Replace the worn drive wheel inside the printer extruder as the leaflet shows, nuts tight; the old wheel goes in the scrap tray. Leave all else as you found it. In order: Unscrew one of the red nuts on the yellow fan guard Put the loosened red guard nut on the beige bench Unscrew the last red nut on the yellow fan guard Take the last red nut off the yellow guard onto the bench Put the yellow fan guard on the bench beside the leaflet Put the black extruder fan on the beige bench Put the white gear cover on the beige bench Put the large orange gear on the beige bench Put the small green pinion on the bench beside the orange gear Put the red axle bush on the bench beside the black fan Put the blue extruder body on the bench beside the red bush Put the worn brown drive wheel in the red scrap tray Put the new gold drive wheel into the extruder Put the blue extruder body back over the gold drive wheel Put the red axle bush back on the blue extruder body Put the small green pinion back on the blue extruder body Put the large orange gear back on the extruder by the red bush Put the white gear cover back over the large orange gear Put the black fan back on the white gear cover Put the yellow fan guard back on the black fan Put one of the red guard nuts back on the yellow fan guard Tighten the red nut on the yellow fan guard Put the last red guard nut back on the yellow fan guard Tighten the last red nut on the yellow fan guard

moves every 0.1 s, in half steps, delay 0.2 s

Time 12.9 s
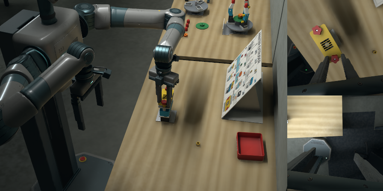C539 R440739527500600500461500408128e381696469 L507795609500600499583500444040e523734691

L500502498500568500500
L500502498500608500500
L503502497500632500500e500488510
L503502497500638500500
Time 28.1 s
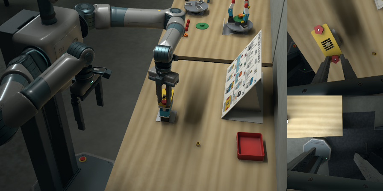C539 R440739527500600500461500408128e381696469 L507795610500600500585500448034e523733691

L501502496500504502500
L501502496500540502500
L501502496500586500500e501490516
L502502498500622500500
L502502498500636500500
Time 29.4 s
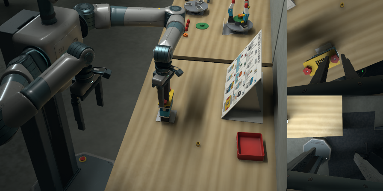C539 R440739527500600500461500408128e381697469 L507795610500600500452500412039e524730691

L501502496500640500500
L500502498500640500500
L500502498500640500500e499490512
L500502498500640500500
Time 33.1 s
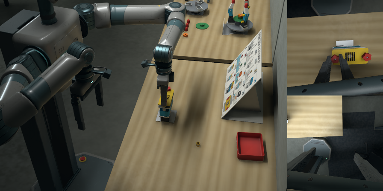C539 R440739527500600500461500408128e381696469 L507795610500600500502500600025e524726691

L501502496500358500500e499502514
L501502496500360500500
L501502496500360500500
L501502496500360500500
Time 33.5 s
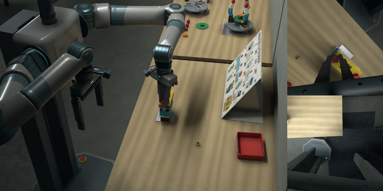C539 R440739527500600500461500408128e381696469 L507795610500600500435500576025e524728691

L501502496500360500500
L501502496500360500500e499504514
L501502496500360500500
L501502496500360500500
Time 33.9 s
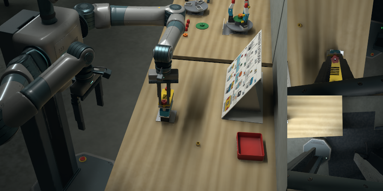C539 R440739527500600500461500408128e381696469 L507795610500600500400500494025e524729691

L503502497500360502500
L503502497500358502500
L503502497500358500500e499508516
L503502497500360500500
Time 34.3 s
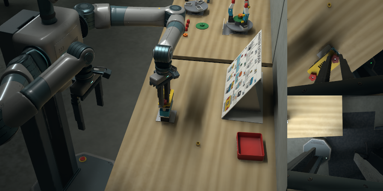C539 R440739527500600500461500408128e381696469 L507795610500600500437500422025e524730690

L503502497500360500500
L503502497500360500500e499506516
L503502497498358500500
L503502497500362500500
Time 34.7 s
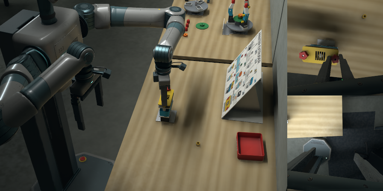C539 R439739527500600500461500408128e381696469 L507795610500600500515500401025e523732690

L503502497500396500500
L503502497500442500500
hold
hold
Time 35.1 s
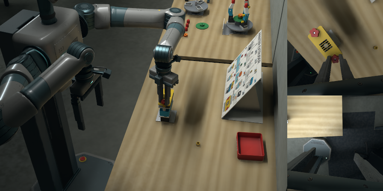C539 R439739527500600500461500408128e381696469 L507794610500600500576500435025e523733690

hold
L503502497500500500515
L503502497500500500514
hold
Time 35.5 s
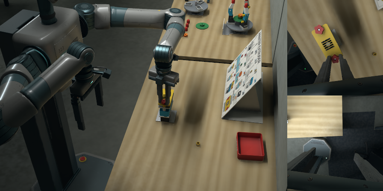C539 R439739527500600500461500408128e381696469 L507794610500600500586500448025e523733690

hold
L500502498500504500500
L501502496500538500500
L501502496500582500500
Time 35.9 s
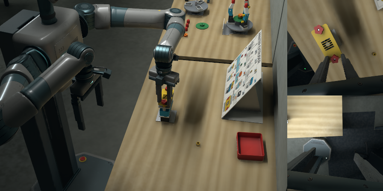C539 R440739527500600500461500408128e381696469 L508794609500600500586500448039e523733690

L501502496500620500500e501486515
L500502498500636500500
L502502498500640500500
L500502498500640500500
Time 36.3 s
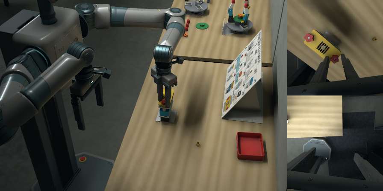C539 R440739527500600500461500408128e381696469 L507794609500600500552500415039e523733690

L501502496500640500500
L501502496500640500500e500486510
L503502497500640500500
L502502498500640500500
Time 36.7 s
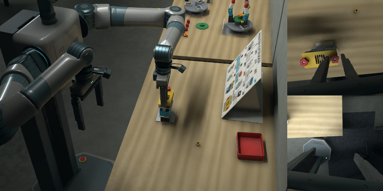C539 R440739527500600500461500408128e381697469 L507794609500600500473500404039e524731691

L502502498500640500500
L500502498500640498500
L501502496500640498500
L501502496500640498500e500488510
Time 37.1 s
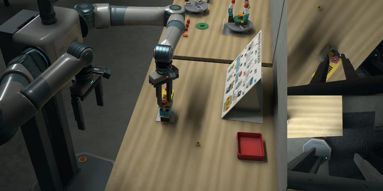C539 R440739527500600500461500408128e381696469 L507794609500600500411499455039e524729691

L501502496500640500500
L502502498500640500500
L502504498502640500500
L502502498500640500500
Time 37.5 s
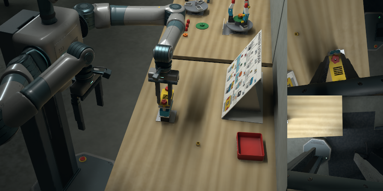C539 R440739527500600500461500408128e381696469 L507794609500600500406500535039e524728691

L501502496500640500500e499492512
L501502496500640500500
L501502496500640498500
L500502498500640500500
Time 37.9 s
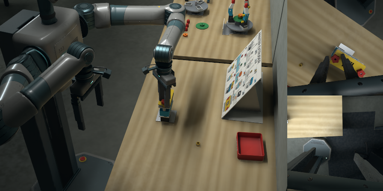C539 R440739527500600500461500408128e381696469 L508794609500600500463500593039e524727691

L500502498500640500500e499488512
L500502498500640500500
L503502497500640500500
L501502496500640500500
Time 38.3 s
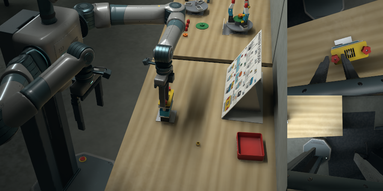C539 R440739527500600500461500408128e381696469 L507794609500600500534500594039e524726690

L503502497500640500500
L500502498500616500500
L500502498500572500500
hold
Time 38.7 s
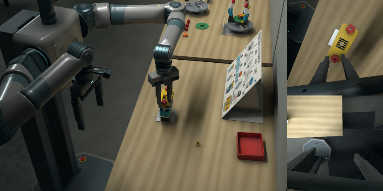C539 R440739527500600500461500408128e381696469 L507794609500600500592500539039e524725690

hold
hold
hold
L503502497500500500475
hold
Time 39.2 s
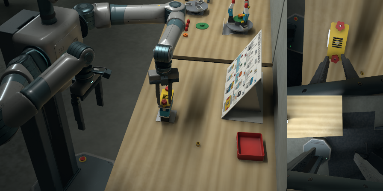C539 R440739527500600500461500408128e381696469 L507794609500600500600500508039e524725691

hold
hold
L503502497500474500500e499492512
L502502498502432500500
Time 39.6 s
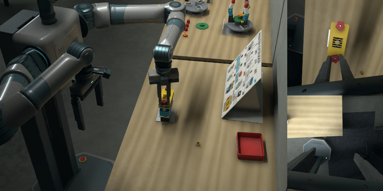C539 R439739527500600500461500408128e381696469 L507794609500600500600500508025e524725691

L502502498502392500500
L502502498502370500500
L502502498500362500500
L501500496500362500500
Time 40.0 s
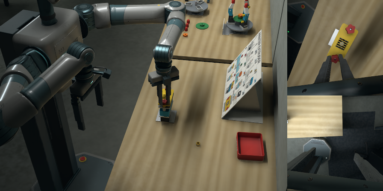C539 R440739527500600500461500408128e381697469 L507794609500600500588500547025e524724690

L501500496500360500500e499502514
L501500496500362500500
L501500496500360500500
L501500496500362500500
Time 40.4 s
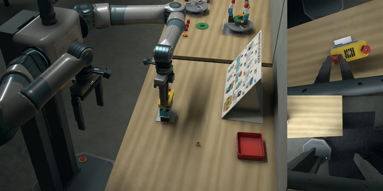C539 R440739527500600500461500408128e381697469 L507794610500600500526500597025e524726690

L501500496500360500500e499502514
L501498496500362500500
L501498496500362500500
L501498496500362500500
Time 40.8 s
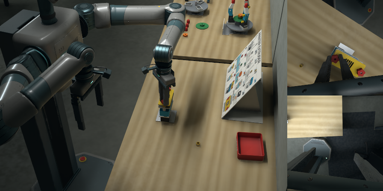C539 R440739527500600500461500408128e381696469 L507794610500600500447500585025e524727690

L501498494500360500500e499504514
L501498494500360500500
L503498495500360500500
L503496495500362500500e499500514
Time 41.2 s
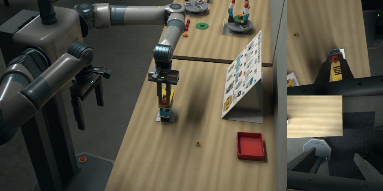C539 R440739527500600500461500408128e381696469 L507794610500600500402500519025e524728690

L503496495500362500500
L503496495500362500500
L503496495500360500500
L503496495500360500500
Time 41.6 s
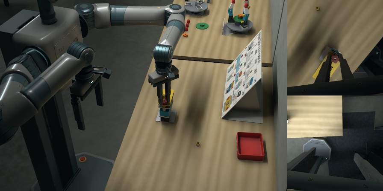C539 R439739527500600500461500408128e381696469 L507794610500600500413500450025e524728690

L503496495500360500500e499500514
L503494495500362500500
L503494497500362500500
L503494497500360500500
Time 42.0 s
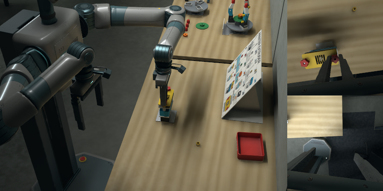C539 R440739527500600500461500408128e381696469 L507794610500600500488500401025e524730691

L503496497502384500500
L503502497502428500500
hold
hold
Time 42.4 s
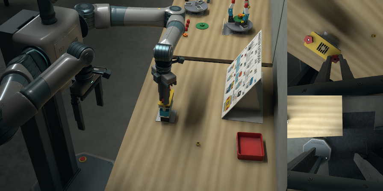C539 R439739527500600500461500408128e381696469 L507793609500600500559500419025e524731690

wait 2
L503492497
L503480497500502498500
L507464495500514498500e502470511
L513458495500532500500e501468513
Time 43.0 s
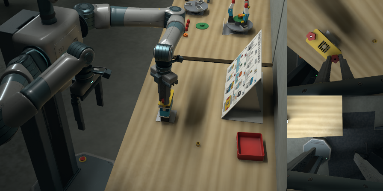C539 R440739527500600500461500408128e381696469 L507793609499600500565501424025e524731690

L524466493500560500500e501474515
L535480491500586502500e500480510
L543492491500602500500
L545498489500608500500
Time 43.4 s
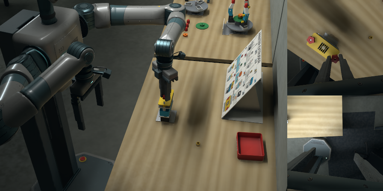C539 R440739527500600500461500408128e381696469 L509786609500600500552500414025e524726690

L545502489500610500500
L545502489500612500500
L546502487500612498500
L546502487500612498500
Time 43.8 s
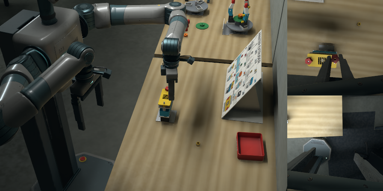C539 R440739527500600500461500408128e381697469 L516785608499600500493500400025e524725690

L546504487500610498500e500496502
L545506489500610500500e501494506
L545512489500610500500e499498506
L545522489500612500500e499508504
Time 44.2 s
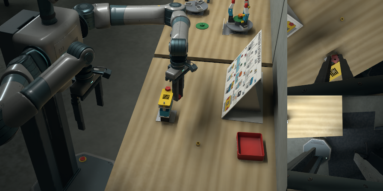C539 R440739527500600500461500408128e381696469 L524785606500600500433500426025e524725688

L543538489500608500500e499514506
L539562490500600500500
L532580493500578498500
L524588493498554498500
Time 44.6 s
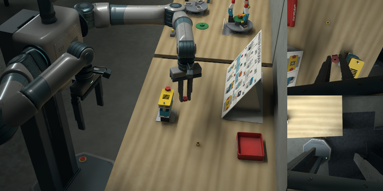C539 R440739527500600500461500408128e381696469 L531788605499600500402499481025e524725686

L511598496498528498500
L505600497
L502602498500504500500
L500600498
